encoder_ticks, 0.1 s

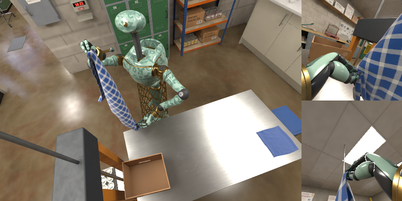R joints 115 21 123 93 -5 45 -65, 405 6 754, 64 72 27, 11 -43 89, 0, tips 11 33 105, 18 41 105, 4 37 105. L joints 94 64 36 123 -51 54 27, 431 159 181, 52 -79 -32, -85 -51 -10, 0, tips 12 -28 105, 18 -39 104, 3 -40 105. Torso joints 840. Camera 722 527 1122, -44 -34 -83, -46 88 -11
3352,2290,3445,3110,1993,2562,1313,0,11,33,105,18,41,105,4,37,105,3118,2778,2456,3452,1471,2664,2356,0,12,-28,105,18,-39,104,3,-40,105,840

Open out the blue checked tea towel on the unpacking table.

3385,2261,3437,3053,1976,2540,1306,0,15,58,94,16,25,97,4,31,101,3052,2722,2463,3417,1470,2694,2395,0,15,-50,96,16,-25,97,4,-35,101,840
